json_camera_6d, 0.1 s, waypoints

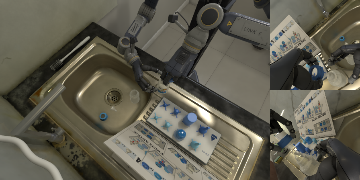R 102 -44 683, 92 39 7, -34 86 -38, 76, tips 15 1 125, 21 92 126, 4 92 126, -13 93 122, -27 93 108. L 138 -54 582, 4 41 91, 65 -70 29, 37, tips 14 -19 124, 24 -70 126, 6 -71 126, -10 -43 55, -22 -42 51. Base. Camera 835, -4 -41 -91
{"right": {"position": [0.102, -0.044, 0.683], "rotation": [0.205, -0.323, -0.924, -0.338, 0.863, -0.376], "gripper": 0.076, "thumb": [0.015, 0.001, 0.125], "index": [0.021, 0.092, 0.126], "middle": [0.004, 0.092, 0.126], "ring": [-0.013, 0.093, 0.122], "little": [-0.027, 0.093, 0.108]}, "left": {"position": [0.138, -0.054, 0.582], "rotation": [-0.756, -0.584, 0.294, 0.653, -0.702, 0.285], "gripper": 0.037, "thumb": [0.014, -0.019, 0.124], "index": [0.024, -0.070, 0.126], "middle": [0.006, -0.071, 0.126], "ring": [-0.010, -0.043, 0.055], "little": [-0.022, -0.042, 0.051]}, "base": [0.000, 0.000, 0.000]}

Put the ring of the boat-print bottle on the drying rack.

{"right": {"position": [0.032, -0.051, 0.661], "rotation": [0.533, -0.390, -0.751, -0.172, 0.819, -0.547], "gripper": 0.077, "thumb": [0.015, 0.001, 0.125], "index": [0.021, 0.092, 0.126], "middle": [0.004, 0.094, 0.126], "ring": [-0.013, 0.094, 0.122], "little": [-0.027, 0.095, 0.107]}, "left": {"position": [0.154, -0.013, 0.579], "rotation": [-0.558, -0.750, 0.354, 0.829, -0.523, 0.198], "gripper": 0.022, "thumb": [0.016, -0.033, 0.122], "index": [0.023, -0.065, 0.124], "middle": [0.006, -0.063, 0.123], "ring": [-0.010, -0.043, 0.055], "little": [-0.021, -0.041, 0.051]}, "base": [0.000, 0.000, 0.000]}
